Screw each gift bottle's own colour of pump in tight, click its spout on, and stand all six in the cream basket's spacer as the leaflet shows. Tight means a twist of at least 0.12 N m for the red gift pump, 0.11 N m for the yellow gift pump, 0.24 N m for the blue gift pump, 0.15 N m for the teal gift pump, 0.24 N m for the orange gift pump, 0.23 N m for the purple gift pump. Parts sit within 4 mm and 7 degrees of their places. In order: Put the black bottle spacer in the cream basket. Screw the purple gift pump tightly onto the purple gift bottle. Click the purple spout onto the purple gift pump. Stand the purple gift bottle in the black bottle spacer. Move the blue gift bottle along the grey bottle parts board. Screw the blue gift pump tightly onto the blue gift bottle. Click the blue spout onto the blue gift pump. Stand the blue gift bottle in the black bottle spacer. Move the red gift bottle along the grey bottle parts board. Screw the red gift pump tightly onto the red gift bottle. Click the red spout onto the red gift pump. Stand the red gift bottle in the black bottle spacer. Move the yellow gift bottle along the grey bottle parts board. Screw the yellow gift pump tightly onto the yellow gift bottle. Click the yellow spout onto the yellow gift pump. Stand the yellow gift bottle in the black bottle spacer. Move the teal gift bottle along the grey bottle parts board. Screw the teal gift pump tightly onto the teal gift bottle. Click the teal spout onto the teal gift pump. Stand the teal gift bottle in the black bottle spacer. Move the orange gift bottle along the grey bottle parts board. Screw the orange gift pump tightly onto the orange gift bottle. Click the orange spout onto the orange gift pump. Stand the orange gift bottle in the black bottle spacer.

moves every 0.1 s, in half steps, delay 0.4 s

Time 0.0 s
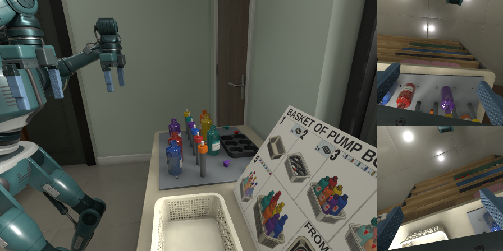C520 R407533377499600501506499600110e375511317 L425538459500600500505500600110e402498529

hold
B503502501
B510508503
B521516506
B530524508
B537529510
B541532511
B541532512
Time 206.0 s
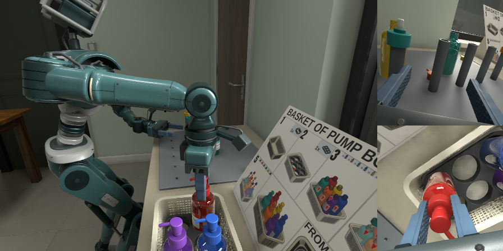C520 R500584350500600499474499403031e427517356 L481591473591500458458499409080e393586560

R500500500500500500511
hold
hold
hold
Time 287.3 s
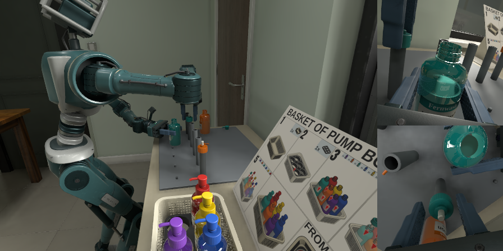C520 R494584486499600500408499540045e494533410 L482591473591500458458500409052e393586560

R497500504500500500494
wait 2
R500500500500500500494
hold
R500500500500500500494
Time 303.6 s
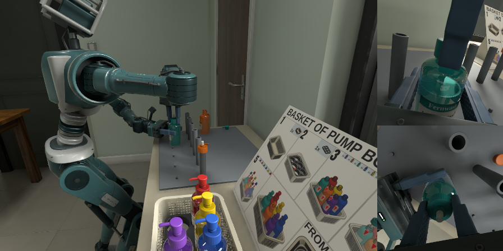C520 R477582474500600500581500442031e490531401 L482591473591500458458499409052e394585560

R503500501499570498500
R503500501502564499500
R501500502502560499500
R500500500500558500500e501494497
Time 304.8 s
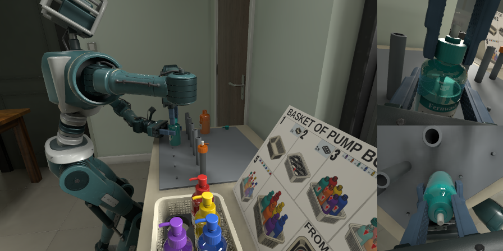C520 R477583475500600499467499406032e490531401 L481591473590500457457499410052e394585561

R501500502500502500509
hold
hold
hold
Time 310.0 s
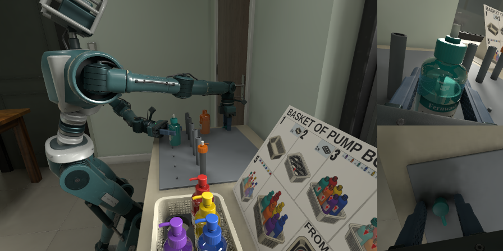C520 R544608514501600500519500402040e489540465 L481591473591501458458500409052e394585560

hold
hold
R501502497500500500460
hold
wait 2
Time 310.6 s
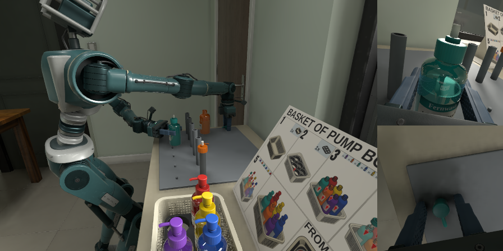C520 R544608515501600500519500402040e489541465 L481591473591501458458500409052e394585560

hold
hold
hold
hold
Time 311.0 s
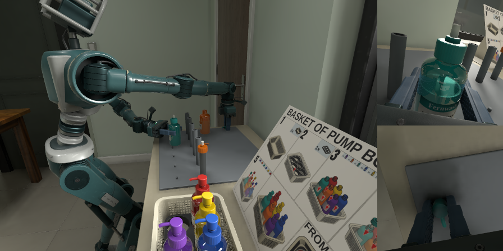C520 R544608514501600500519499402019e489541465 L481591473591501458458500409052e394585560

R500488500
R498474501
R499454498
R496442493
R486430480500502500500
R473424469500504500500
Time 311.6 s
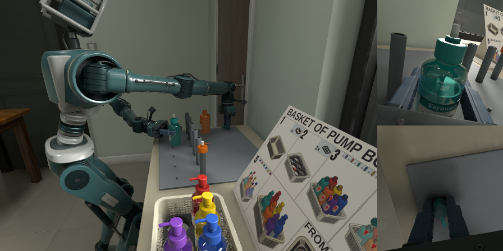C520 R544608514501600500519499402019e489540464 L481591473591501458458500409052e394585560

R465420461499506503500
R463418460499506503500
R459424458499506503500
R453432454501508502500
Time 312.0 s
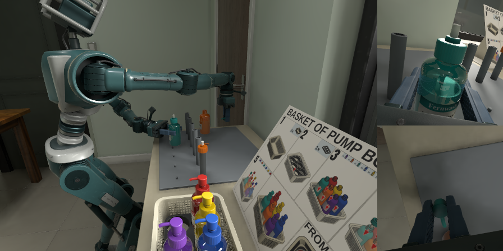C520 R542594512502600500518499402019e493535456 L481591473591501458458500409052e394585560

R440450454501508502500
R426468454499510503500
R417480454498512501500
R415484455498512501500
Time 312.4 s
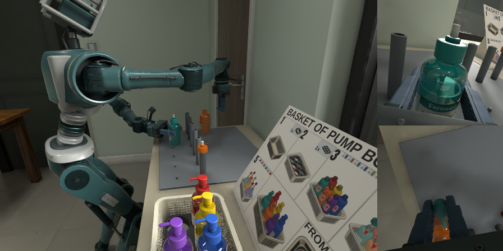C520 R533577503501600500513499401019e497529440 L481591473591501458458500409052e394585560

R414486453499510503500
R417484454499510503500e490492443
R416484452499514503500
R417484454499516503500
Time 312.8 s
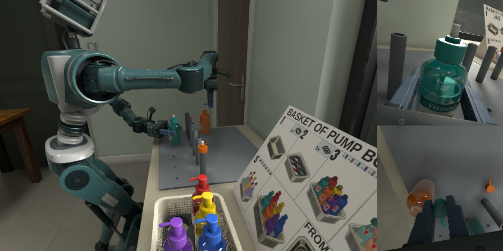C520 R517571493502600500506499400019e497527424 L481591473591501458458500409052e394585560

R418488456499516503500
R420494459501518502500
R430500467501518502500
R438506475499516503500
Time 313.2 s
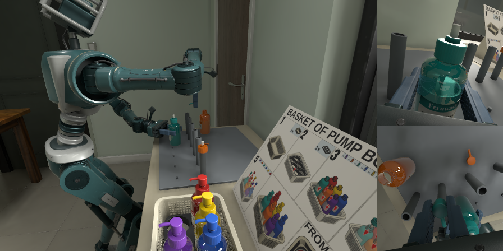C520 R500567483501600499497499400019e494526411 L481591473591501458458500409052e394585560

R455518486499510503500
R469526495499506503500
R480526501
R488520503500502500500
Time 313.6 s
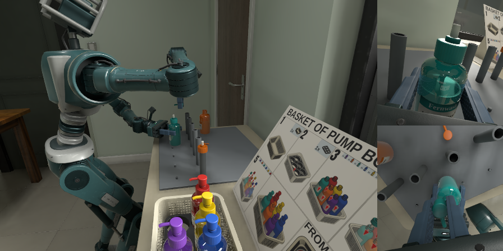C520 R484566476501600500484500401019e491526403 L481591473591501458458500409052e394585560

R495512503
hold
R500500500
hold
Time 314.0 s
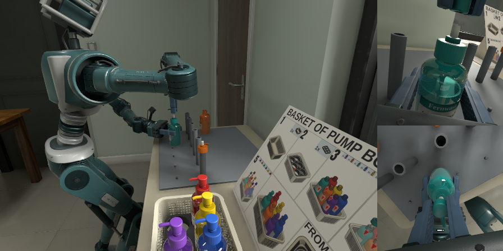C520 R478571475500600499480499402019e491527402 L481591473591501458458500409052e394585560

hold
R499500498
R499502498
R499504498
R499506498
R499508498
R500508500
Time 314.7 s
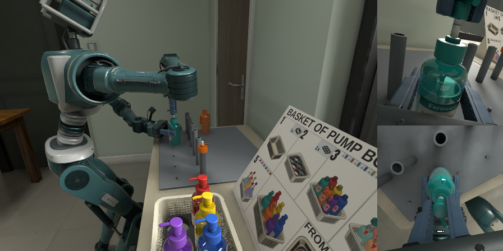C520 R477572475500600499480499402019e491528402 L481591473591501458458500409052e394585560

R500508500
R500510500
R500510500
R500510500
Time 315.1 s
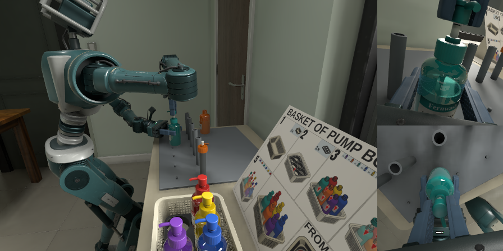C520 R477573474500600499480499402019e490528401 L481591473591501458458500409052e394585560

R500508500
R500508500
R499510498
R499510498
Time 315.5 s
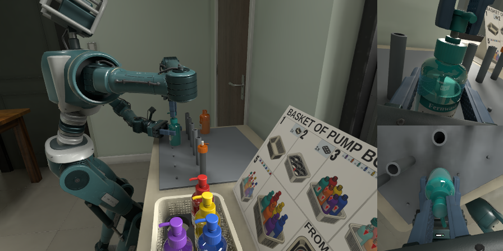C520 R477575474500600499480499402019e490529401 L481591473591501458458500409052e394585560

hold
hold
R500506500
R500502500
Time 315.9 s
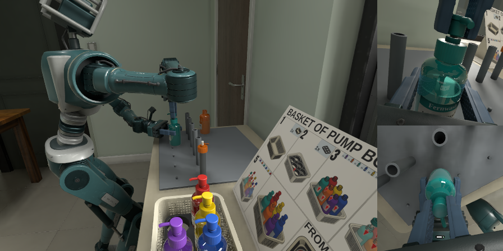C520 R477576475501600500480500402019e490529401 L482591473591501458458500409052e394585560

R500500500
R499496498
hold
R500494500
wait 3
R500498500e500492500
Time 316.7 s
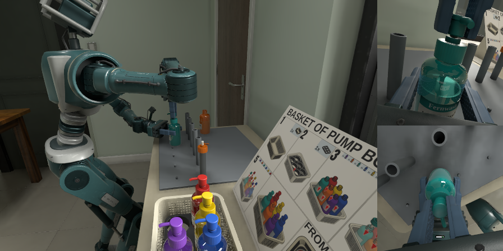C520 R477576474500600499480499402019e490529401 L481591473591501458458500409052e394585560

R500502500500500500523
hold
hold
hold
hold
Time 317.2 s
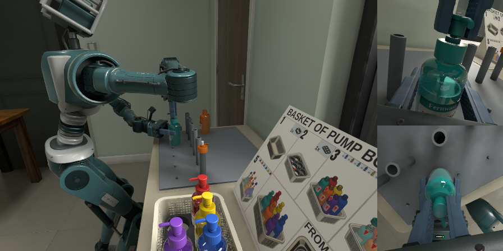C520 R477575474500600499480499402019e490529401 L482591473591501458458500409052e394585560

hold
hold
R500506500500498500500
R500510500
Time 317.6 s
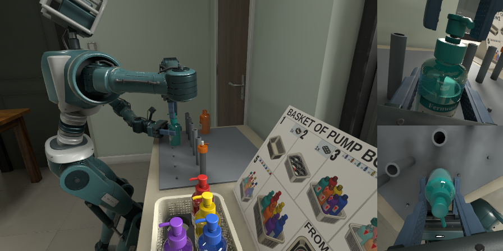C520 R477575474501600499480499402042e490528401 L481591473591501458458500409052e394585560

R500518500500498500500
R500522500500496500500
R500522500500496500500
R499518498500496500500
R499512498
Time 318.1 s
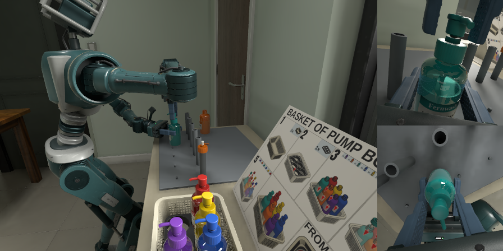C520 R477577474501600499481499402042e490529401 L481591473591501458458500409052e394585560

R500508500
hold
hold
hold
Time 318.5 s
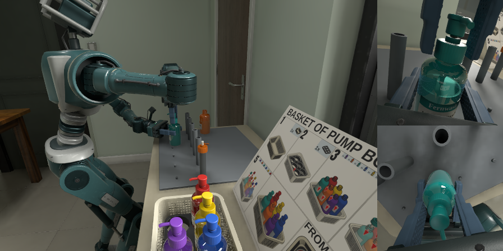C520 R477581474500600499484499401042e490531401 L481591473591501458458500409052e394585560

R498500501500500500460
R498500501500500500460
R500500500500500500460
R500500500500500500467
hold
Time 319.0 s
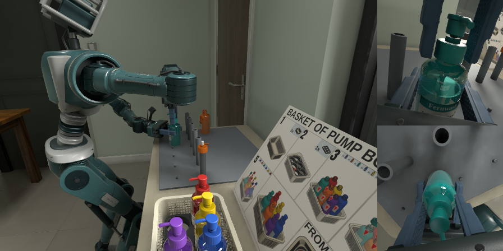C520 R477582474500600499484499401042e490531401 L481591473591501458458500409052e394585560

hold
L500500500499500498528
hold
hold
hold
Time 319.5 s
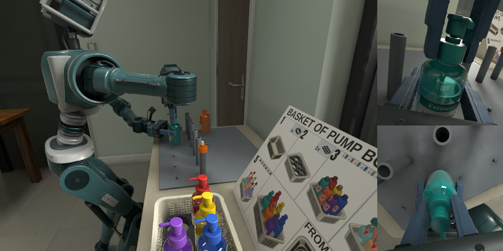C520 R477582474500600499484499401031e490531401 L481591473591501458458500409052e394585560

hold
hold
R502494499
R502482499
